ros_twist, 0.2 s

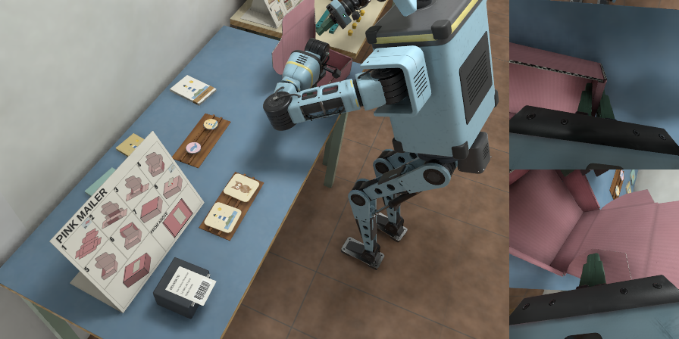R 480 -92 971, 41 70 -58, 28 51 81, 0. L 380 117 840, 1 1 -100, 0 100 1, 9. Base. Camera -254 1346 2041, 38 -52 -77, -81 -59 0

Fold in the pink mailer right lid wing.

right_twist: {linear: {x: 0.002, y: 0.013, z: -0.003}, angular: {x: 0.02, y: 0.01, z: -0.05}}
right_gripper: {position: 0.000}
left_twist: {linear: {x: 0.000, y: 0.000, z: 0.000}, angular: {x: 0.00, y: 0.00, z: 0.00}}
left_gripper: {position: 0.006}
cmd_vel: {linear: {x: 0.000, y: 0.000}, angular: {z: 0.00}}
